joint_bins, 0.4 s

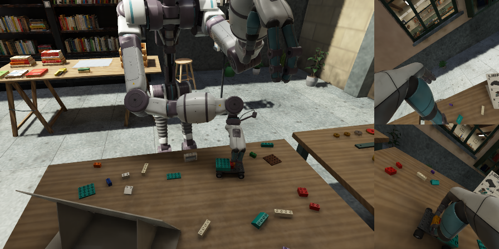R joints 49 6 -71 86 4 -94 85, 631 149 62, 1 -2 -100, 94 -34 1, 12, tips 23 36 153, 24 81 154, 8 56 78. L joints 77 3 -23 75 15 -105 22, 859 44 574, 0 0 -100, -100 0 0, 119, tips 21 14 152, 30 -130 154, 6 -130 154. Torso joints 568. Base. Camera 1313 -267 723, -83 23 -52, 27 96 -1

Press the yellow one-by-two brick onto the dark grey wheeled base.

128 127 128 126 127 129 128 0 128 128 128 128 128 128 128 128 128 128 128 128 128 128 128 128 255 128 128 128 128 128 128 128 128 128 128 128 128 128
